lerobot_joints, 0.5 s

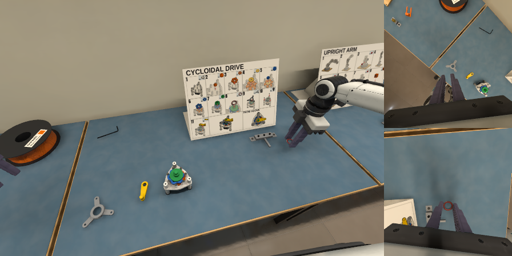R joints 77 63 -96 73 89 -72 -72, 490 -478 45, 1 0 -100, -99 14 -1, 31. L joints 110 73 -84 126 -70 107 -69, 328 309 306, 0 1 -100, 82 -57 0, 17. Torso joints 390. Base. Head -9 48. Camera 148 -12 577, 66 -10 -74, -15 -99 0
{"right_j1.pos": 77.1, "right_j2.pos": 63.0, "right_j3.pos": -95.5, "right_j4.pos": 72.9, "right_j5.pos": 89.0, "right_j6.pos": -71.7, "right_j7.pos": -71.8, "right_grip.pos": 24, "left_j1.pos": 109.7, "left_j2.pos": 73.4, "left_j3.pos": -84.0, "left_j4.pos": 125.8, "left_j5.pos": -70.5, "left_j6.pos": 106.7, "left_j7.pos": -69.3, "left_grip.pos": 13, "t1.pos": 390.0, "forward.pos": 0.0, "left.pos": 0.0, "turn_left.pos": 0.0, "pan.pos": -8.5, "tilt.pos": 48.1}

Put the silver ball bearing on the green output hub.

{"right_j1.pos": 81.0, "right_j2.pos": 60.6, "right_j3.pos": -95.6, "right_j4.pos": 95.9, "right_j5.pos": 84.3, "right_j6.pos": -77.2, "right_j7.pos": -66.9, "right_grip.pos": 21, "left_j1.pos": 109.7, "left_j2.pos": 73.5, "left_j3.pos": -84.0, "left_j4.pos": 125.8, "left_j5.pos": -70.5, "left_j6.pos": 106.7, "left_j7.pos": -69.3, "left_grip.pos": 13, "t1.pos": 389.5, "forward.pos": 0.0, "left.pos": 0.0, "turn_left.pos": 0.0, "pan.pos": -8.7, "tilt.pos": 48.0}
